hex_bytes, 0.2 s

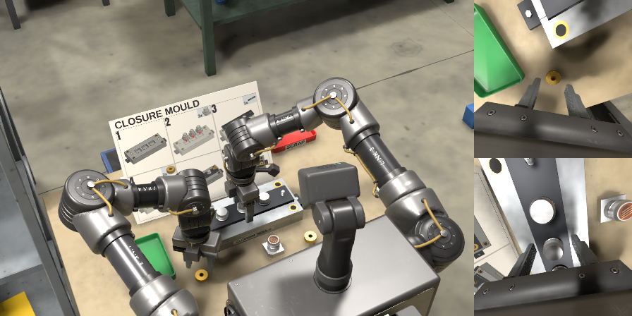R -22 1381 1137, 0 100 0, 41 0 -91, 67. L -131 1376 951, 0 100 0, 97 0 -24, 46. Base. Camera 2299, -2 72 69, 100 3 0

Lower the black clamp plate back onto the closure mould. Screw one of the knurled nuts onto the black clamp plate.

80180C80A800800800547800800800800800800940800800800
